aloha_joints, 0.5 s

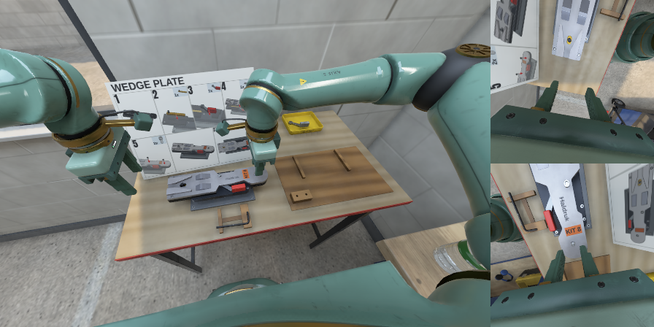R joints 104 30 -99 114 -118 99 142, 419 -94 112, 0 0 -100, 100 1 0, 30. L joints 109 53 -93 126 134 -110 19, 393 205 166, 0 0 -100, -100 -1 0, 52. Torso joints 311. Base. Head -10 52. Camera 150 -13 480, 61 -11 -79, -17 -98 0
[1.895, 0.918, -1.623, 2.194, 2.332, -1.921, 0.336, 0.47, 1.820, 0.531, -1.727, 1.986, -2.060, 1.731, 2.477, 0.27, 0.311, 0.000, 0.000, 0.000, -0.174, 0.907]

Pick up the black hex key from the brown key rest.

[1.844, 0.680, -1.668, 2.280, 2.199, -1.804, 0.583, 0.20, 1.978, 0.564, -1.789, 2.038, -1.915, 1.690, 1.428, 0.27, 0.311, 0.000, 0.000, 0.000, -0.172, 0.904]
